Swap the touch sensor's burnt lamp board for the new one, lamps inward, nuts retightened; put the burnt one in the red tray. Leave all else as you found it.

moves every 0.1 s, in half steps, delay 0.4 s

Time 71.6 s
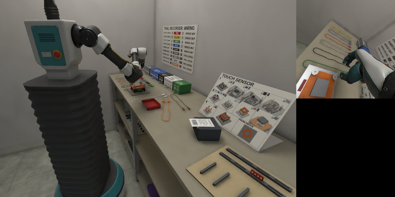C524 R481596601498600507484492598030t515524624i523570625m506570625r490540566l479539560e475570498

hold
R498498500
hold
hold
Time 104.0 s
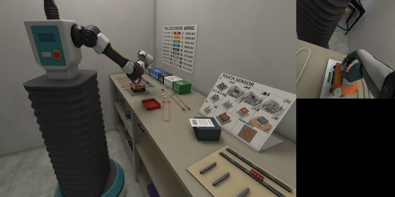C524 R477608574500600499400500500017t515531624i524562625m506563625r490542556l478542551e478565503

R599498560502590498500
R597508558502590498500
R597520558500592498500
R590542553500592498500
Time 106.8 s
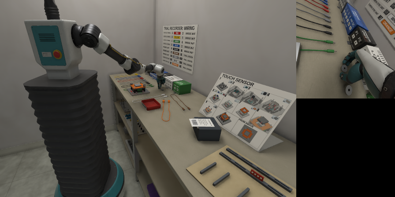C524 R527630605500600499523500597031t515524624i524570625m506570625r490540566l479539559e471561523

hold
hold
R496476497
R494454497
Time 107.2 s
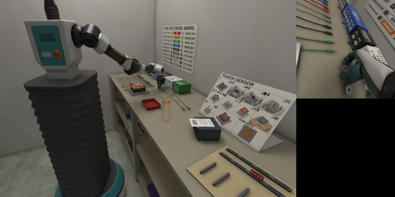C524 R527629604500600500523500597031t515524624i524570625m506570625r490540566l479539559e471562522

R483430494502500500500
R467418489504500501500
R443416486504500499500
R416428482
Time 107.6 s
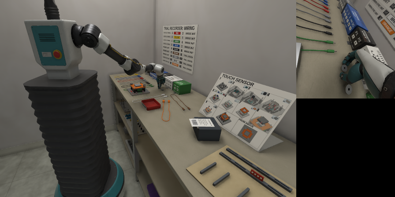C524 R527627604500600499524500597031t515524624i524570625m506570625r490540566l479539559e472563519

R390448479504500501500
R374470475504502501500
R366488473504502501500
R360496473504500501500
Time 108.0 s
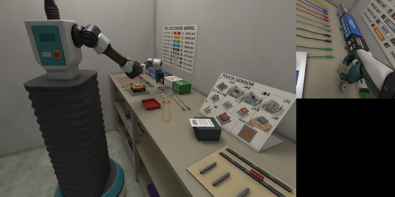C524 R519612603501600502524498597031t515524624i524570625m506570625r490540566l479539559e476566505

R360498475504500501500
R362498475504500501500
R368498476504500501500
R394498479
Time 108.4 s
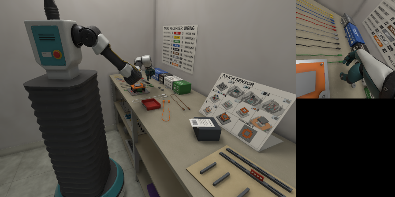C524 R494607598502600505525495597031t515524624i524570625m506570625r490540566l479539559e470575493

R423498485500500500500
R461498493500500500500
hold
R498500500500500500500
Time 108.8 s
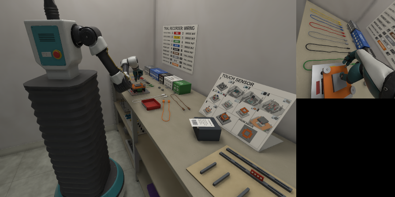C524 R468607592502600508525492597031t515524624i524570625m506570625r490540566l479539559e450587489

hold
hold
hold
R498496500
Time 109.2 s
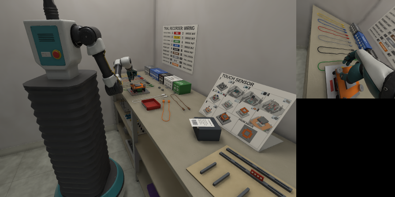C524 R461607591502600508525491596031t515524624i524570625m506570625r490540566l479539559e444589489

R498500500
R498512502
R498524502
R498528502
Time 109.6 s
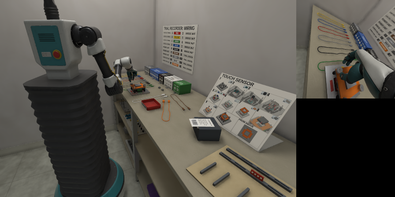C524 R461607591502600508525491596031t515524624i524570625m506570625r490540566l479539559e444589489

R498526502
R499520504
R507514507
R524506515
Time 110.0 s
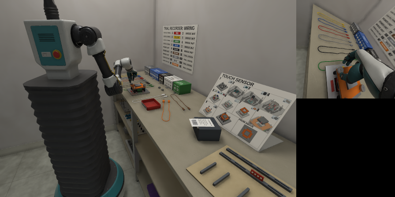C524 R461610591502600508525492596031t515524624i524570625m506570625r490540566l479539559e443589489

R535500527
R526496544t500501500
R503494555m500500501
R472496545t502506499
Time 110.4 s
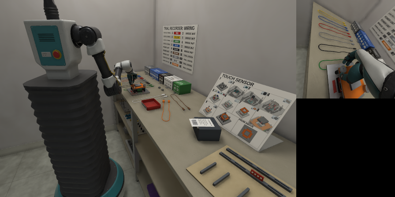C524 R462615592502600508525492597031t515524624i524570625m506570625r490540566l479539559e444589489

R453496522t504506500
R450498485t506504500
R464498457t506499501
R495498445t503497501
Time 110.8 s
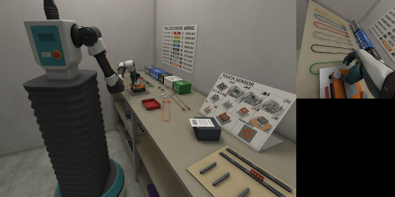C524 R467615600502600508525492597034t511521624i524570625m506570625r490540566l479539559e443588498

R522498455t500495501
R543498484t497495501
R544496514t494497500
R528496544
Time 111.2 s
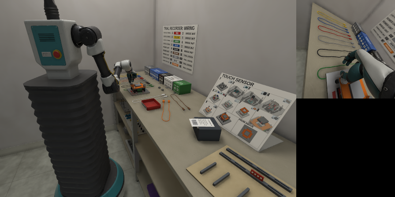C524 R459615597502600508525491596026t518528624i524570625m506570626r490540566l479539559e438590492

R504496557t495505499
R471496547t499507499
R455496520t501505499
R452496485t503503500
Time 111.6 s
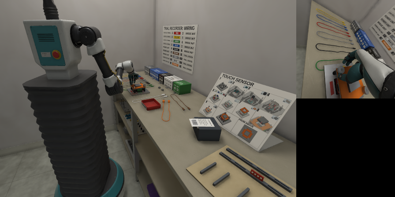C524 R465615593502600508525492596036t518518625i524570625m506570626r490540566l479539559e446588490

R466498457t505498501
R494498445
R521500452t502491502
R543500480t497490502
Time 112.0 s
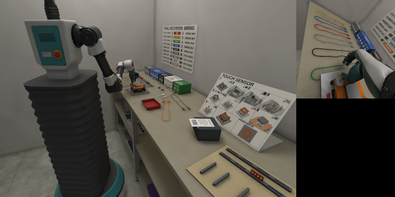C524 R462615602502600508525492597027t511528623i524570625m506570626r490540566l479539559e438589498

R547498513t493492501
R532496543t492498500
R505496555t494503499
R471496547t498505499
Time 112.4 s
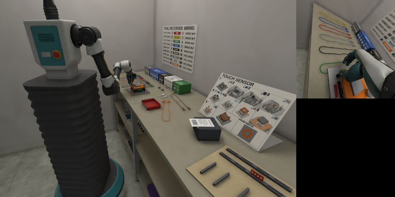C524 R461615593502600508525491596030t522525624i524570625m506570626r490540566l479539559e443589489

R453496522t502506499
R449496487t506505500
R464498457t509500501
R494500443t508495502
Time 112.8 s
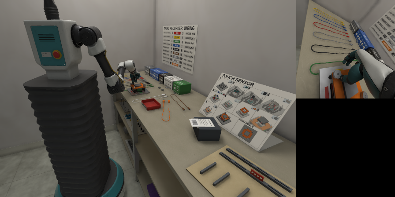C524 R467615600502600508525492597037t509518625i524570625m506570626r490540566l479539559e443588498

R521500450t503491502
R543500480t499490502
R547500513t494492501
R532498543t493498500
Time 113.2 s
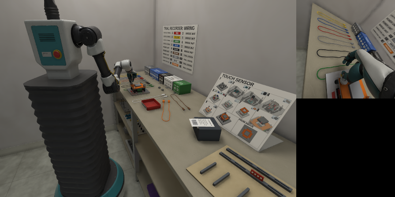C524 R459614598502600509525491597023t517532623i524570625m506570626r490540566l479539559e438590493

R505496555t494504499
R471494547t497508499
R453494522t502509499
R449496487t507507500
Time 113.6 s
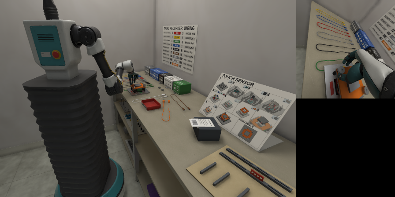C524 R465615594502600508525492596038t520517625i524570625m506570626r490540566l479539559e446588490

R463500459t509501501
R492500444t507495502
R515500448t504491502
R519500466t499490502
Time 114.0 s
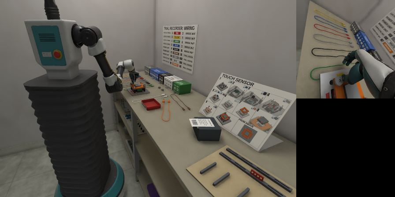C524 R464614602502600508524491597030t507525623i524570625m506570626r490540566l479539559e441588499

Rt495492501
Rt495496500
R498498502t497500500
Rt498502499
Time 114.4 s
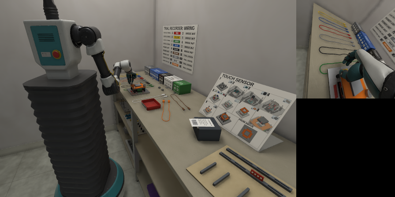C524 R461614593502600508525491596029t522526624i524570625m506570626r490540566l479539559e442589489

R511496506
R532496515
R534496533t500501500
R517498553t500504500
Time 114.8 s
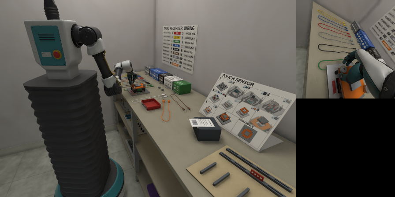C524 R462614592502600508525491596033t516521625i524570625m506570626r490540566l479539559e442589489

R485498550t501505500
R459496533t503505500
R449496501
R454498467t505499501
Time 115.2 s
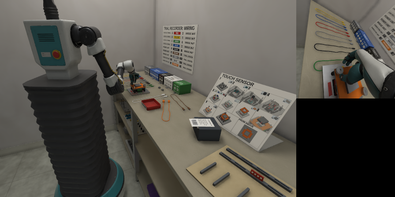C524 R466614595502600508525492596035t514520624i524570625m506570626r490540566l479539559e446588491

R481498449t501498500
R510500445t500496500
R535498468t498495500
R547498498t495496500
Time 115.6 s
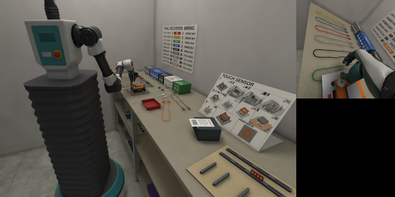C524 R462614602502600508525492597028t515527624i524570625m506570626r490540566l479539559e439589499

R538496531t495499500
R517496555t496502500
R485496552t499503500
R459496533t501503500
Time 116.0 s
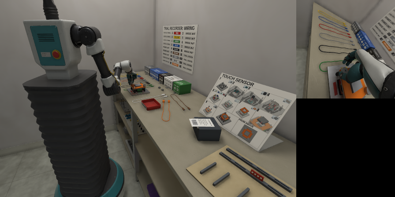C524 R461614593502600508525491596032t519523624i524570625m506570626r490540566l479539559e442589489

R450498499t504503500
R456498468t506500501
R481500447t506497501
R508500443t503493501
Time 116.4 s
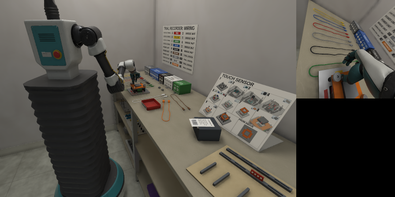C524 R466614601502600508525492597032t510523624i524570625m506570626r490540566l479539559e442588499

R533502462t499491501
R547500494t495492501
R541500528t493496500
R519498551t493502500
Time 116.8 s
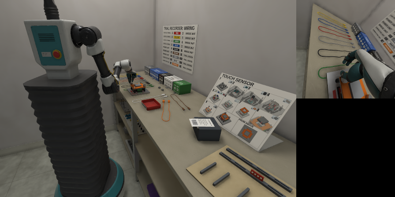C524 R459614598502600509525491596024t518530624i524570625m506570626r490540566l479539559e438590494

R487496551t496506499
R461496535t500508499
R451496501t503506500
R454498467t505502500
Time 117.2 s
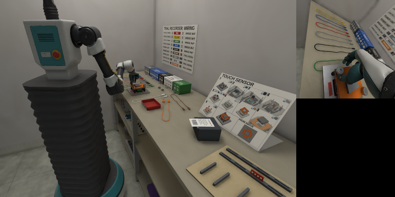C524 R466614595502600508525492596039t517516625i524570625m506570626r490540566l479539559e446588491

R481498447t504499501
R510498443
R522496461494500501500t500497501
R513494480485500504500t497499500
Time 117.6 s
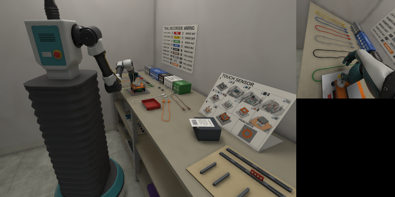C524 R462614602502600508525492597029t512526624i524570625m506570626r490540566l479539559e439589499

R501492496485500504500
hold
R496496501496500499500
Rt499503500i500498500m500497500
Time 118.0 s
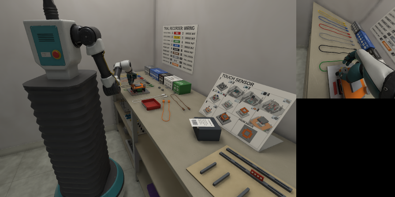C524 R461614592502600507525493597031t517524625i524570625m506570626r490540566l479539559e442589490

R498496498t499506500i500496500m500494500
Ri500496500
Rt500506500i500496500m500494500
Rt500505499i500496500m500494499
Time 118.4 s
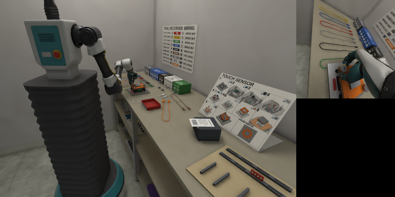C524 R461614591500600500525500597031t516524625i524570625m506570626r490540566l479539559e442589492

Rt500500499i500496500m500499499
Rt500504499i500499500m500498499
Rt501510498i499498499m500496498r500500499l500500499
Rt501516496i499496498m500493497r500500497l500500497
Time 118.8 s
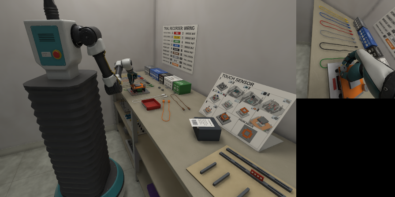C524 R461613591500600500525500597021t515529625i524565625m506565626r490540566l479539559e443589493

Rt501512497m500494498
R498498500500498500500r500500497
R498498502500470500500r500500497l501501498
R498498502500430500500l501501498
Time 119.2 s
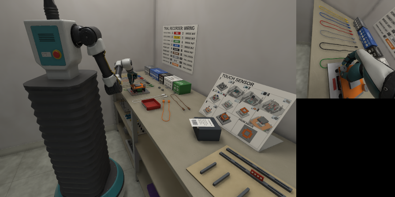C524 R461613591500600500525500597019t515530625i524564625m506564625r490540566l479539559e443589493

R500498500500400500500r500500497l500501498
R500498500500392502500t501513496m500494498l500500498
R498496500500400502500t501515496i499495499m500493498r499500497l500500498
R496494501502424502500i499494498m500492497l500501498
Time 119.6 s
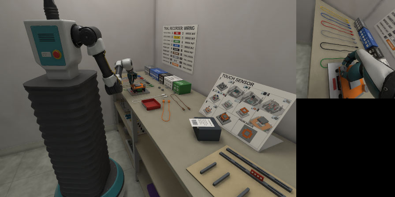C524 R461614591501600500512500599018t515530625i524564625m506563625r491540562l479540555e450587491

R496494501502444502500r500501498l500501498
R496492499500456502500
R496490499500458502500t501516495i499494499r500501499
R498488500500458500500
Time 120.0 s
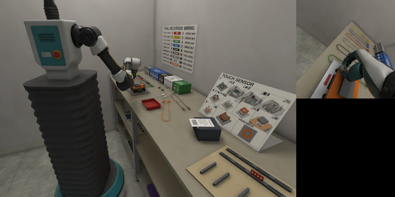C524 R462614591501600500452501588018t515531624i524564625m506563626r490540559l479540553e463580494

R498488500500458500500
R498486500500458500500r500501499
R496484499500458500500
R496482499500458500500
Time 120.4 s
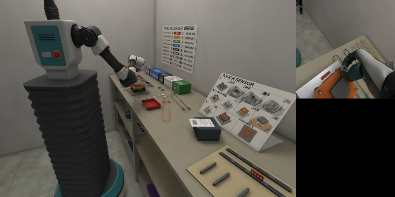C524 R461613591500600500423500563018t515530625i523563625m506563625r490541557l478541551e467575502

R496484499500464500500
R498488500498478500500
hold
hold
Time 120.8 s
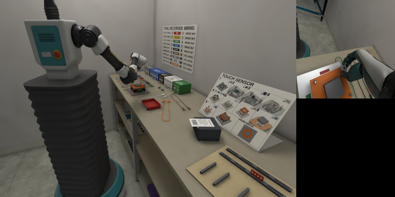C524 R461611591500600501409500541018t515530624i523564625m506563625r490542556l478541551e466574508

hold
R498496498
hold
hold
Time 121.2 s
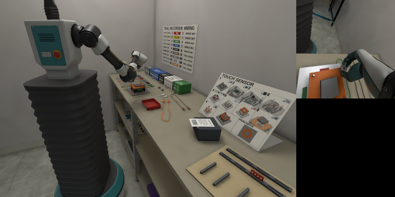C524 R461609591500600500403500525018t515531624i523564625m506563626r490542556l478541551e465572513

R500498500
hold
R498498500
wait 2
R498492498
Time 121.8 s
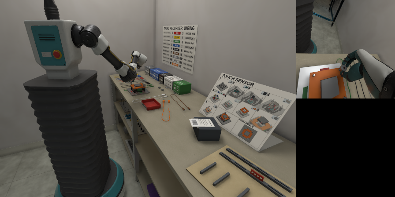C524 R462609591500600500403500525018t515531624i523564625m506563626r490542556l478541551e465572513

R503488496500502500500
R529488494500512500500
R560490488500524500500
R593492483500536500500t500515496r499501499
R610494479502542500500
R618496478502544500500
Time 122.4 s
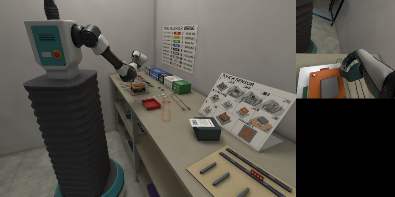C524 R462609591500600500403500526018t515531624i523564625m506563626r490542556l478541551e465572513

R618498478500544500500
R618506478500546498500
R616518480500546498500
R605540482500544498500
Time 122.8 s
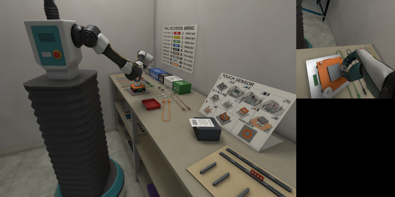C524 R478608589500600500411500546018t515530625i523564625m506563626r490543556l478542551e477566506

R593560485500544500500
R566576489500540498500
R538580491500534498500
R515564496500522498500
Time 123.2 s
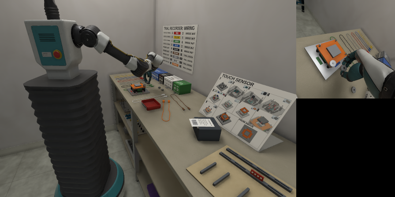C524 R505611585500600500432500574018t515530625i523564625m506563626r490543556l478542551e487556499

R500542498t500511497i500495499m500495498
Rt500504499i500498499m500498499
R494504499t500499500i500501500m500501500
Rt500497500i499504500m500503500
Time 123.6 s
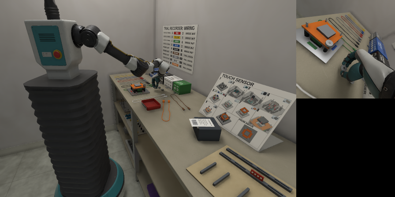C524 R518626583499600500454500589018t515530625i523564625m506563626r490543556l478542551e484560501

Rt500495500i500505500m500505500
Rt500493500i500507500m500506500r500499504l500500503
Rt500496500i500503500r500499503l500499503
Rm500502500r500498506l501498506
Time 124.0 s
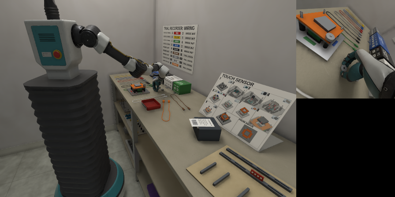C524 R518629583500600500455500590020t515529625i524564625m506564626r490543556l478542551e483561502

Ri500499500r500499504
Rm500499500l500500503
Rt500501500r500500502l500500502
Rr500500502
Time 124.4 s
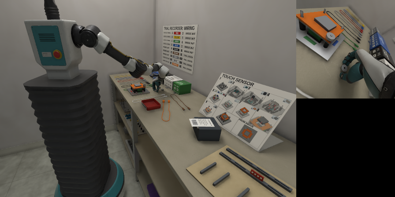C524 R518630583500600500455500589032t515523625i524571625m506570626r490542559l478541553e482561502

Rr500500502
Rr500500502l501500501
R498486500
R498466500
R496446497502512500500
